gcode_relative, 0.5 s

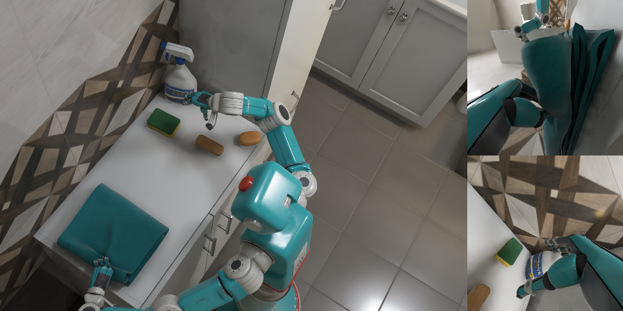R 430 -158 213, 21 1 -98, 98 -1 21, 63, tips 10 -8 81, 14 69 82, 3 70 83, -8 70 80, -19 69 68. L 411 314 44, 61 -49 -62, 8 82 -57, 0, tips 4 -26 80, 14 -32 83, 1 -37 85, -8 -29 80, -18 -31 72. Camera 2 519 1513, 18 -42 -89, -84 -54 9

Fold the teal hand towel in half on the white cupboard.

T2 G91 G1 X0.0 Y0.0 Z0.0 A0.0 B0.0 C0.0 S22.7
T2 M100 (thumb) -1.7 43.2 21.1
T2 M100 (index) 1.9 -29.8 9.5
T2 M100 (middle) -1.3 -21.6 5.8
T2 M100 (ring) 0.6 -12.9 0.1
T2 M100 (little) 1.2 -13.0 -1.6
